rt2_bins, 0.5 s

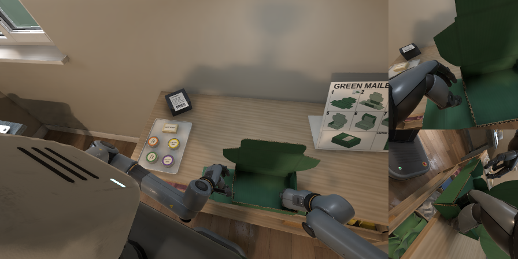R 421 -254 813, 49 -13 -86, -17 96 -24, 4, tips 18 40 122, 25 60 122, 6 60 123, -14 43 57. L 370 6 860, 16 -36 -92, -90 -43 1, 34, tips 17 -21 124, 26 -72 125, 6 -73 125, -13 -41 67. Base. Camera 112 -113 1649, 45 36 -82, 44 -89 -15

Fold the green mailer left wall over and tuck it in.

0 128 128 128 128 128 128 255 128 128 128 128 128 128 128 128 128 128 128 128 84 152 98 165 68 99 164 128 128 128 128 128 128 128 128 128 128 128 128 128 128 128
